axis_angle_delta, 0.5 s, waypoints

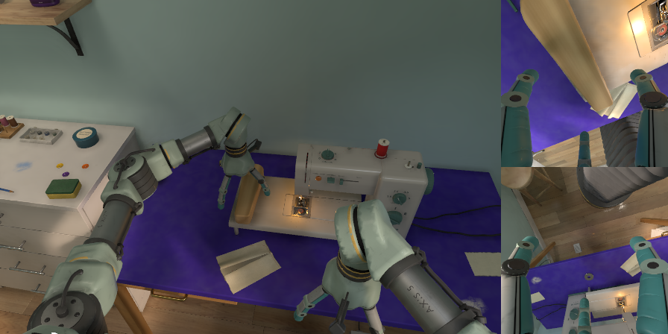R 452 23 1035, 0 0 -100, 0 100 0, 142, tips 0 -82 147, 71 41 147, -71 41 147. L 528 507 903, 0 0 -100, 70 -71 0, 142, tips 0 82 147, 71 -41 147, -71 -41 147. Camera 172 -145 1675, 38 63 -68, 83 -56 -5

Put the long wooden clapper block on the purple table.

right position: 0.0 0.0 0.0; rotation: 0.71 -0.47 -0.53 0.1
left position: 1.6 1.6 -1.4; rotation: 0.41 -0.67 0.61 0.4; gripper: 12.8; thumb: 0.0 -0.9 0.1; index: -0.9 0.6 0.2; middle: 0.9 0.6 0.2
